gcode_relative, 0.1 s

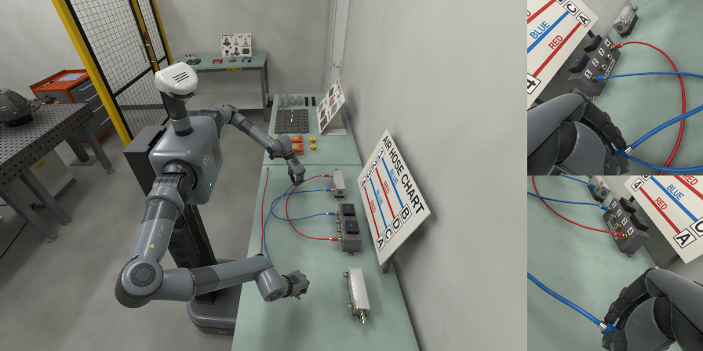R 450 -328 91, 0 -1 -100, 73 69 0, 7, tips 16 34 123, 25 58 124, 6 58 124, -14 42 56. L 446 265 91, 0 1 -100, -73 68 0, 7, tips 17 -34 123, 24 -58 124, 6 -57 125, -14 -43 56. Base. Camera 458 -773 1012, -13 76 -64, 99 11 -8

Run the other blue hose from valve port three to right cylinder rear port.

T1 G91 G1 X13.9 Y6.9 Z-0.8 A-0.1 B0.2 C4.1 S0.0
T2 G91 G1 X15.0 Y-22.2 Z-0.3 A-0.3 B0.0 C-4.4 S0.0
